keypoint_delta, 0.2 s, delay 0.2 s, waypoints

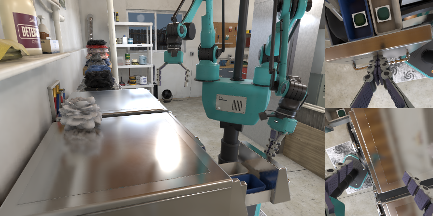R 46 192 1009, -5 98 -17, -97 0 25, 116. L 404 410 737, -25 97 -7, -26 0 97, 0. Camera 1385, 0 28 96, 100 0 0

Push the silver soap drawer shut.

R501499500503501499495501501 L474500495501500500502500500
